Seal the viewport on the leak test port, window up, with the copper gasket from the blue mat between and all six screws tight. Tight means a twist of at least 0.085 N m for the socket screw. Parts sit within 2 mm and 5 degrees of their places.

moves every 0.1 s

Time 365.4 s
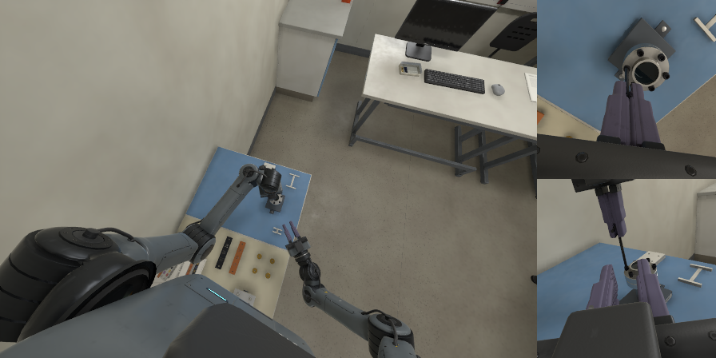C571 R519708270459500591591500541024e576641191 L501710303501600500598499519004e442649250

L500493500500497500500
L499494500500471500500
L499498500500455500500
L500500500501449500500
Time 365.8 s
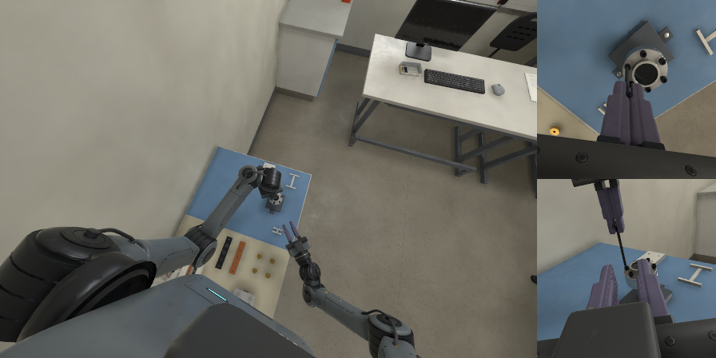C571 R519708270459500591591500541024e576641191 L500708303500600500590500543004e442649246

L500500500501447500500
L500500500500447500500
L500500500500448500500
L500500499500448500500
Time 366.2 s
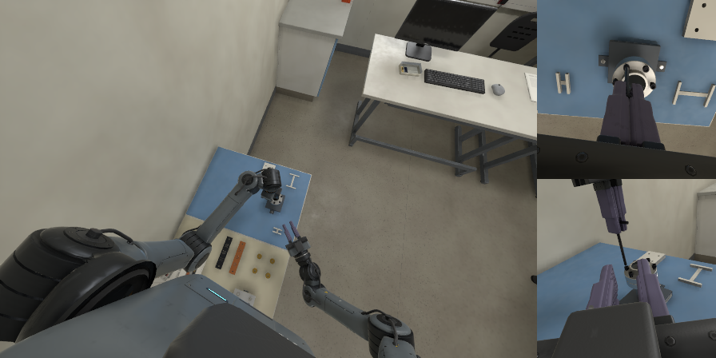C571 R519708270459500591591500541024e576641191 L501708303500600500540500592004e438650244

L500500499500448500500
L500500500501448500500
L501500500501448500500
L501500499500448500500
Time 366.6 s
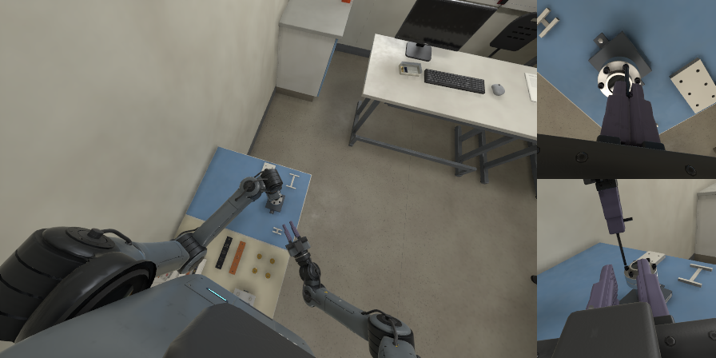C571 R519708270459500591591500541024e576641191 L501708303500600500453500588004e435650242

L501500500500447500500
L501500500500448500500
L500499500500448500500
L501499500501448500500
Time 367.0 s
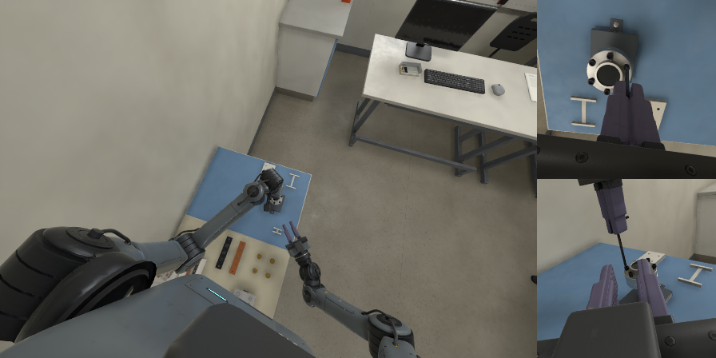C571 R519708270459500591591500541024e576641191 L501708303500600499404500527004e433650243

L501500501501448500500
L500500501500448500500
L500500500500448500500
L500500500500448500500
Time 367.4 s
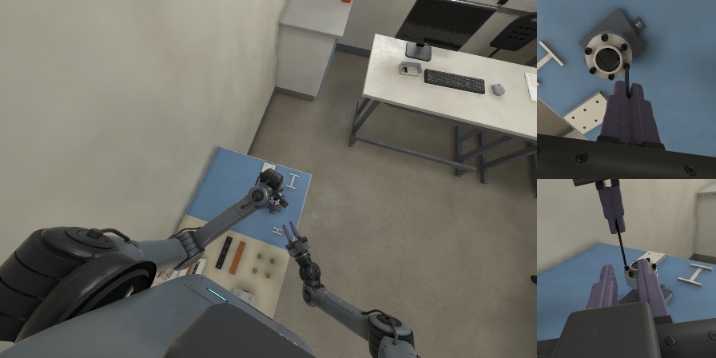C571 R519708270459500591591500541024e576641191 L501708303500600500414500450004e433650245

L500500500500447500500
L501500500500447500500
L501500501500448500500
L500500501500448500500
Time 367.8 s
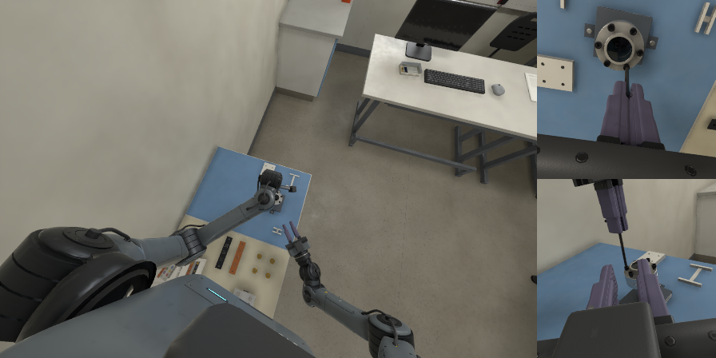C571 R519708270459500591591500541024e576641191 L501708303501600500477500403004e435650247

L500500500500448501500
L500500500500448501500
L499500501500452500500
L500502500500470500500
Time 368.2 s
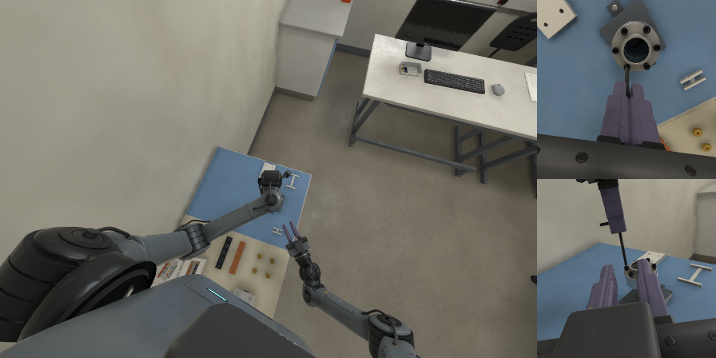C571 R519708270459500591591500541024e576641191 L501708303500600500552500415004e438649251

L500504499
L500504500
L499504501
L500503500
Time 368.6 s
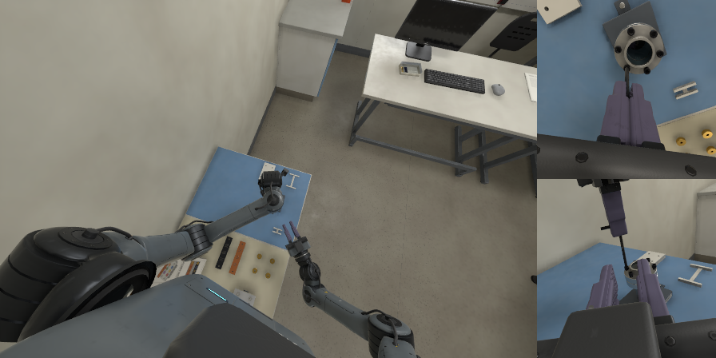C571 R519708270459500591591500541024e576641191 L501709303500600500560500420004e440649250

L500501500500500500500
hold
hold
L500500500500523500500
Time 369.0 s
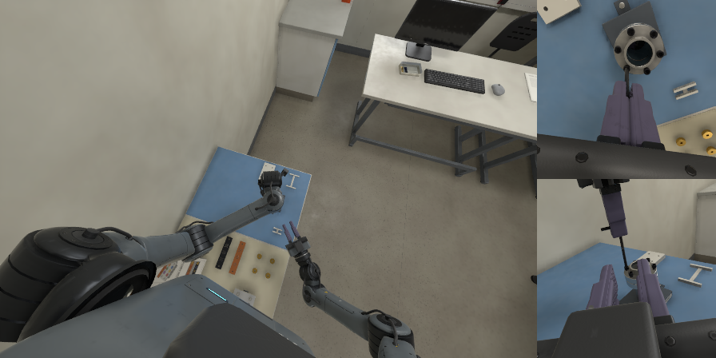C571 R519708270459500591591500541024e576641191 L501710303500600500560500420004e440649250

L500500500500546500500
L500501500500553500500
L500501500500554500500
L500501500500554500500
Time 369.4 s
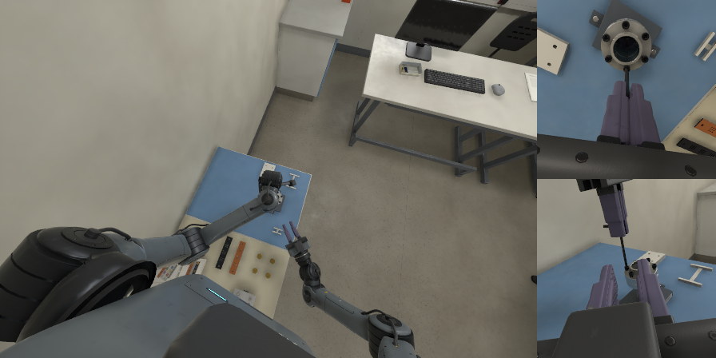C571 R519708270459500591591500541024e576641191 L501710303500600500489500401004e437650247

L500501499501553500500
L500501499500554500500
L499501499500554500500
L499501499500553500500
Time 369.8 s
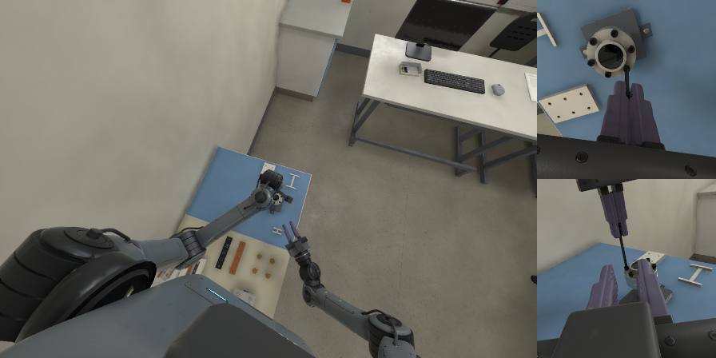C571 R519708270459500591591500541024e576641191 L501710303500600500419500441004e434650244

L499500499500553500500
L499500500500553500500
L500501500500553500500
L500501500500553500500
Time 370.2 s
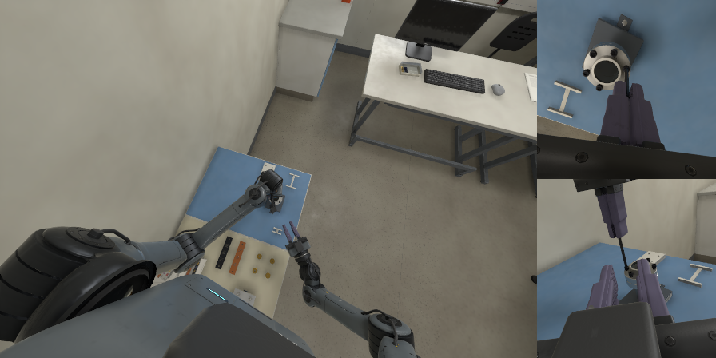C571 R519708270459500591591500541024e576641191 L501710303500600500402500518004e433650243

L499500500500554500500
L499500500500554500500
L499501500500553500500
L500501500500553501500
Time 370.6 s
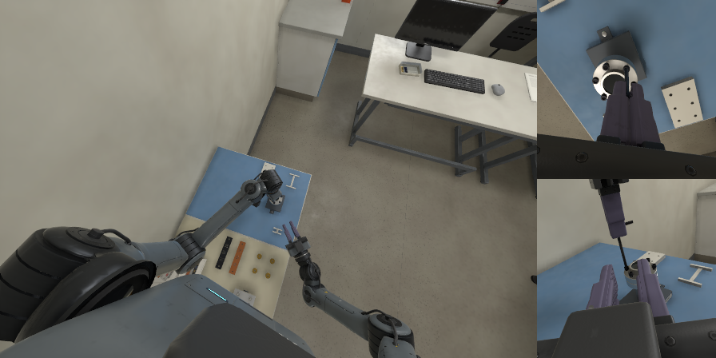C571 R519708270459500591591500541024e576641191 L501710303501600500447500585004e434650242

L500501500500553501500
L499501501500553500500
L499500501500553500500
L499500500500554500500
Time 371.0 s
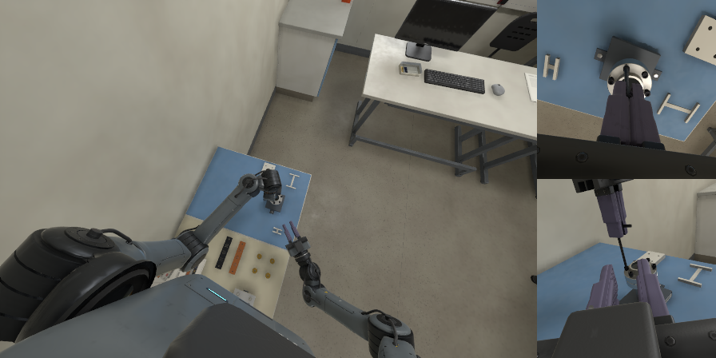C571 R519708270459500591591500541024e576641191 L501710303500600500525500597004e436650244

L499501501500554501500e510499510
L500501501500553501500
L500501501500553501500
L499501501500553500500
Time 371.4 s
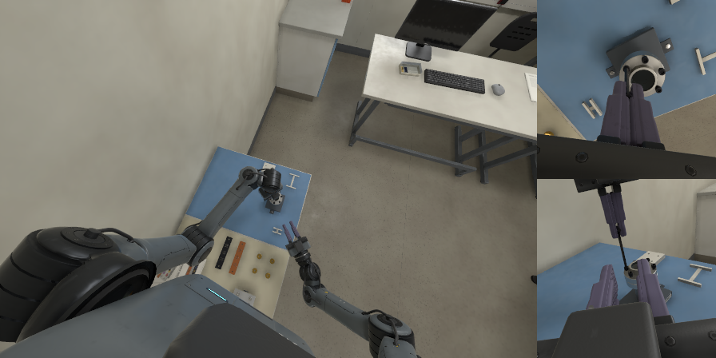C571 R519708270459500591591500541024e576641191 L501710303500600500588500547004e441649248

L499500501500549500500e502499504
L499497500
L499493500501497501500
L500494500500471500500
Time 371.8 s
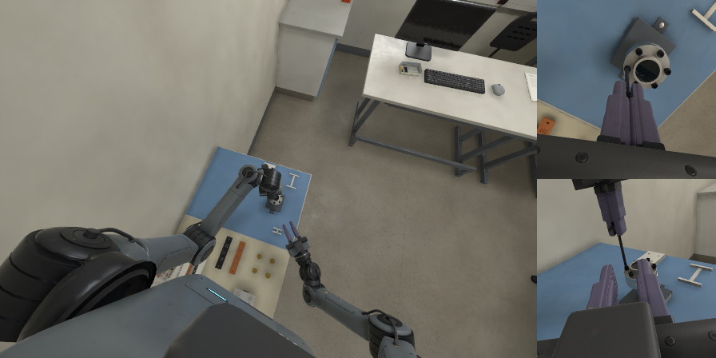C571 R519708270459500591591500541024e576641191 L500708303500600500599500510004e442649248

L500498500500454500500
L499500499500448500500
L500500499500448500500
L500500500500447500500
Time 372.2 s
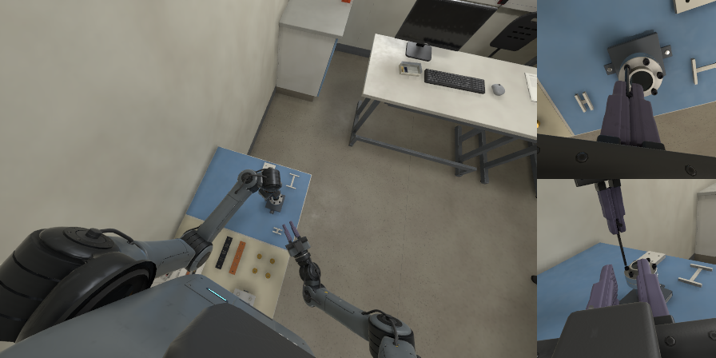C571 R519708270459500591591500541024e576641191 L500708303500600500566500575004e439650244

L500500499501448500500
L500500499501448500500
L500500499500448500500
L501500500500448500500
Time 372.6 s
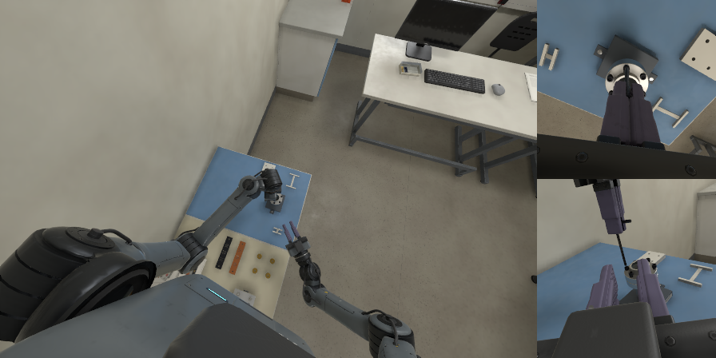C571 R519708270459500591591500541024e576641191 L500708303500600500491500600004e435650242

L501500500500448500500
L501500500500448500500
L501500499500448500500
L501500500501447500500
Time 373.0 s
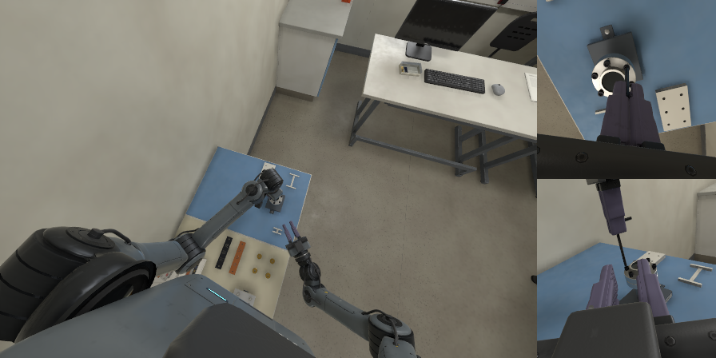C571 R519708270459500591591500541024e576641191 L501708302500600500422500563004e434650242

L501500500501447500500
L501499500500448500500
L501500500500448500500
L500500501500448500500
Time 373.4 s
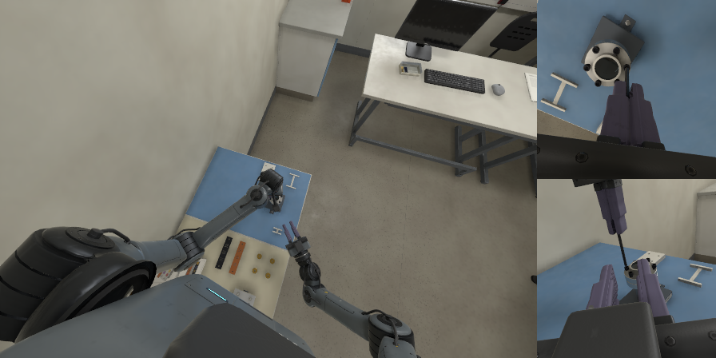C571 R519708270459500591591500541024e576641191 L501708302500600500401500487004e433650244

L500500501500448500500
L500500500500448500500
L501500500500448500500
L501500501500448500500
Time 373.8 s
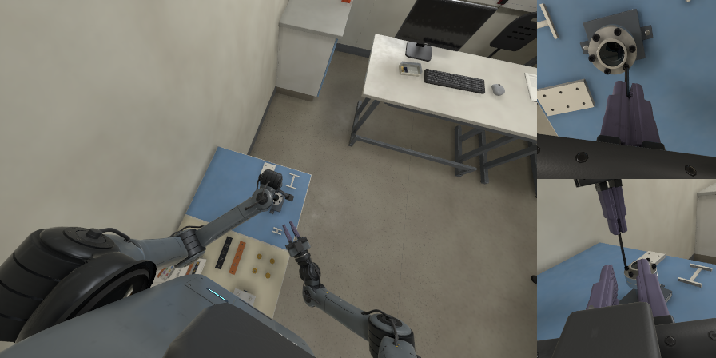C571 R519708270459500591591500541024e576641191 L501708303500600500440500420004e434650246

L500500501500447500500
L500500501500447501500
L500500500500448501500
L500500501500448500500
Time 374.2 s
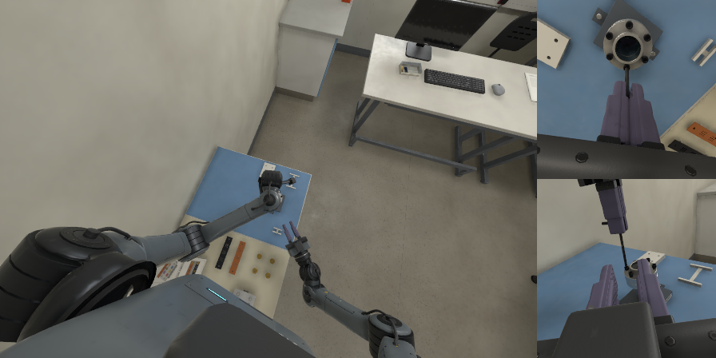C571 R519708270459500591591500541024e576641191 L501708303500600500517500401004e437650250

L499500500500452500500
L500501500500470500500e503499503
L500503501
L499505500
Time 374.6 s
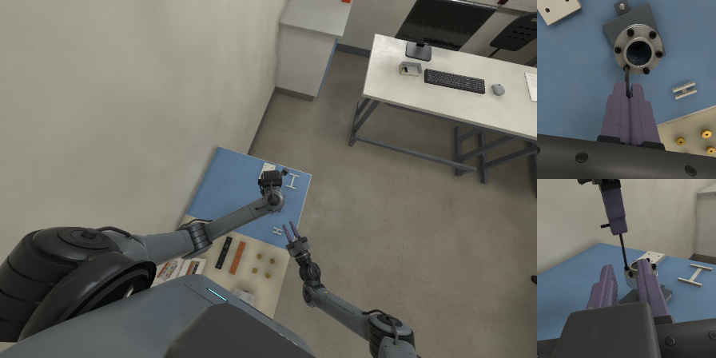C571 R519708270459500591591500541024e576641191 L501708303500600500560500420004e440649251

L500505500500500500500
L500503500
hold
hold
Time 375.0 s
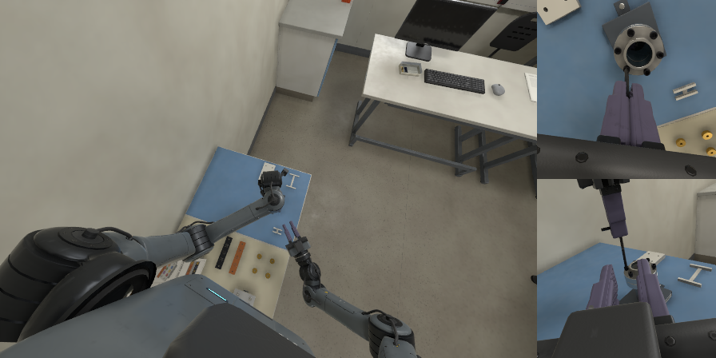C571 R519708270459500591591500541024e576641191 L501710303500600500560500420004e441649250

hold
L500500500500523501500
L500500500500546500500
L500501499500553500500
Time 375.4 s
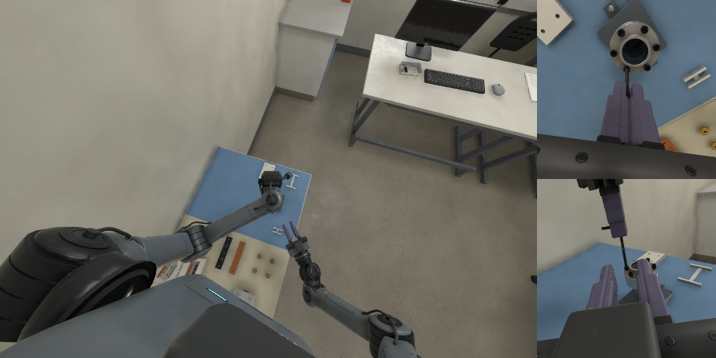C571 R519708270459500591591500541024e576641191 L501710303500600500539500408004e439650249

L500501499500554500500
L500501499500554500500
L500501499500554500500
L500501499500554500500
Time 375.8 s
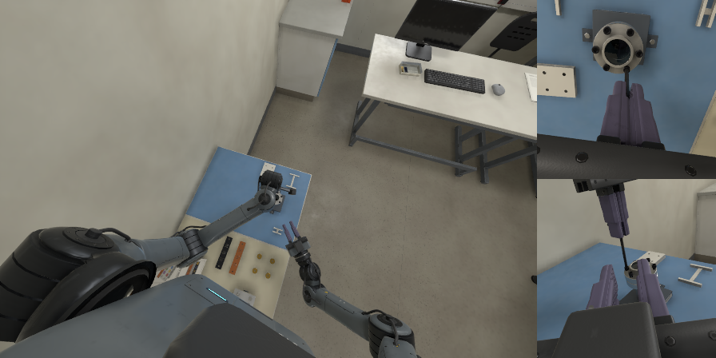C571 R519708270459500591591500541024e576641191 L501710303500600500450500413004e435650246

L499501499500553500500
L499501499500554500500
L499500499500554500500
L499501500500553500500
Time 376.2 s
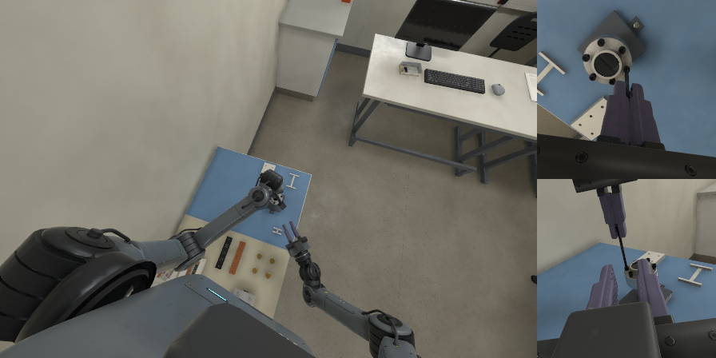C571 R519708270459500591591500541024e576641191 L501710303500600500405500468004e433650243

L499501500500553500500
L499500500501553500500
L499500500501553500500
L499500501500553500500
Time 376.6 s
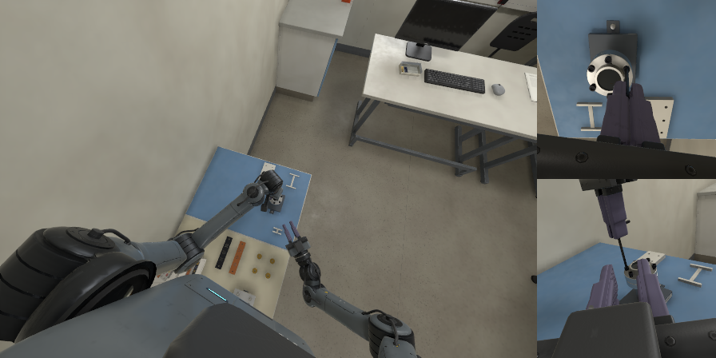C571 R519708270459500591591500541024e576641191 L501710302500600500417500556004e433650242

L499501501500554500500
L499501501500554500500
L499501501500553500500
L500501501500553501500
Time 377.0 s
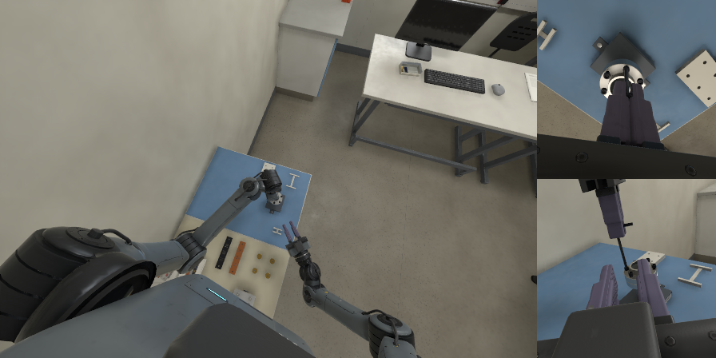C571 R519708270459500591591500541024e576641191 L500710303501600500485500599004e435650243

L500500501500553501500
L499500501500553500500
L499500501500553500500e509499511
L500501501501554501500
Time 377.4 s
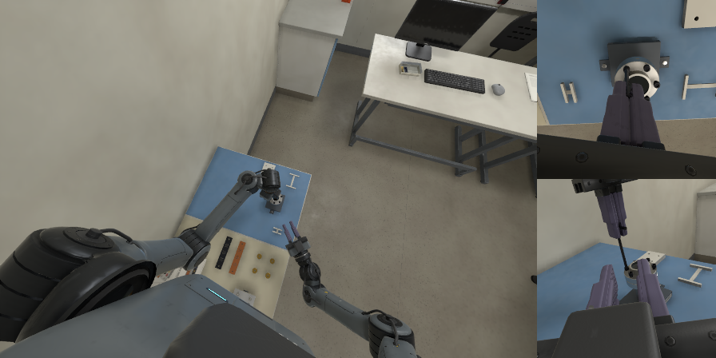C571 R519708270459500591591500541024e576641191 L500710303501600500562500578004e438650246

L500501501500554501500
L500501501500553500500
L500500501500548500500e503499505
L500497501
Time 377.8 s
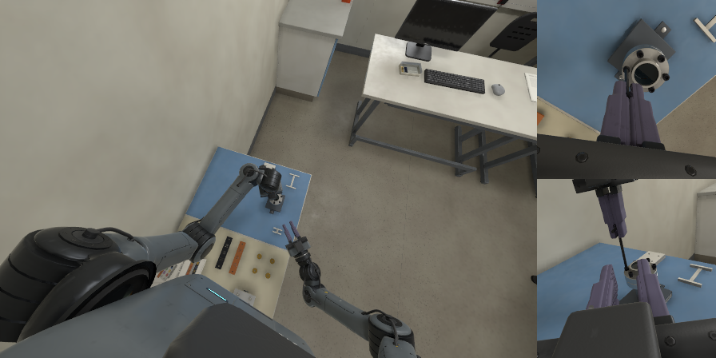C571 R519708270459500591591500541024e576641191 L501710303501600500599499511004e441649250

L499493500501497501500
L499494500500472501500
L499498499500455500500
L499500499501448500500
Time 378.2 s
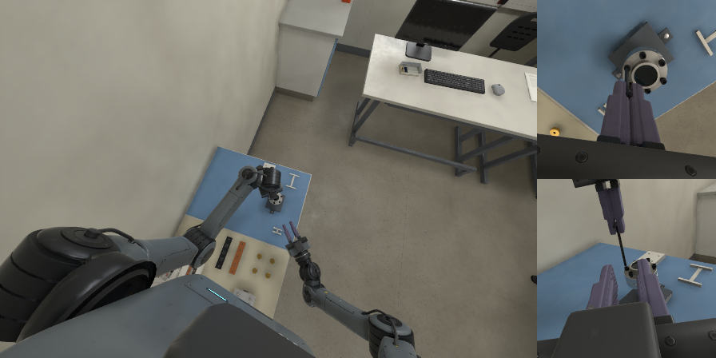C571 R519708270459500591591500541024e576641191 L500708303500600500594500534004e441649246

L499500499501447500500
L500500500500448500500
L500500499500448499500
L500500499501448500500
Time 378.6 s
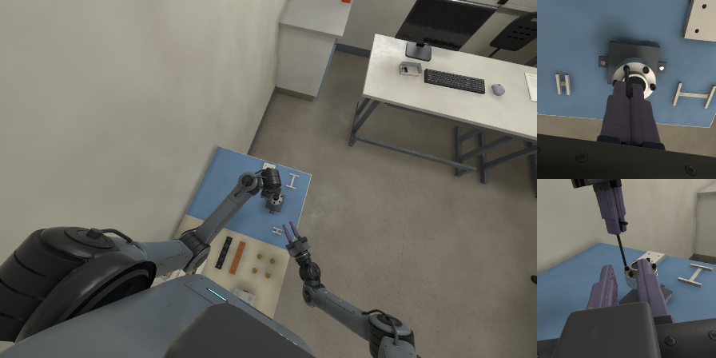C571 R519708270459500591591500541024e576641191 L500708303500600500531500595004e437650243

L500500499500448500500
L501500499500448500500
L501500499500448500500
L501500499500448500500
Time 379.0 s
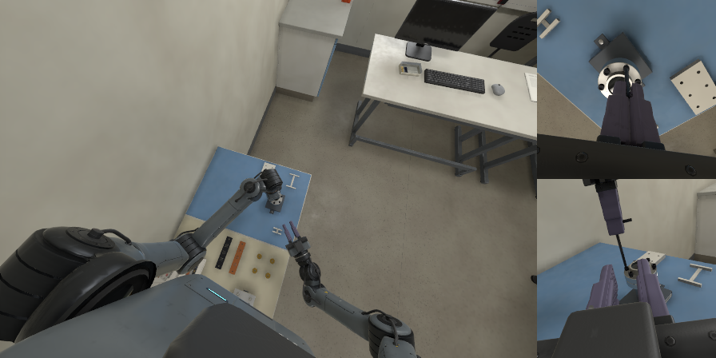C571 R519708270459500591591500541024e576641191 L500708302500600500453500588004e434650242

L501500499500448500500
L501500499501448500500
L501500500501448500500
L501500501500448500500
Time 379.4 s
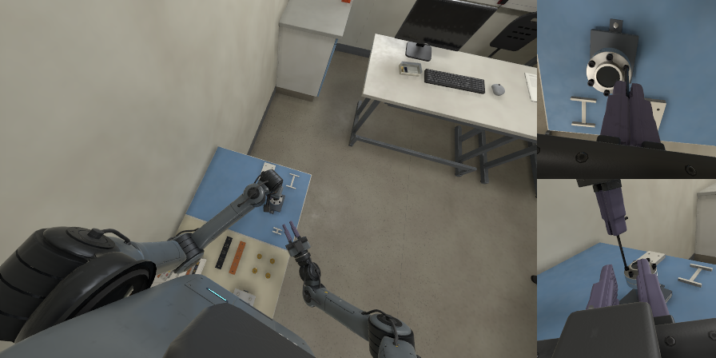C571 R519708270459500591591500541024e576641191 L501708302500600500404500527004e432650243

L502499501500447500500
L502499500500447500500
L501500500500448500500
L500501500500448500500
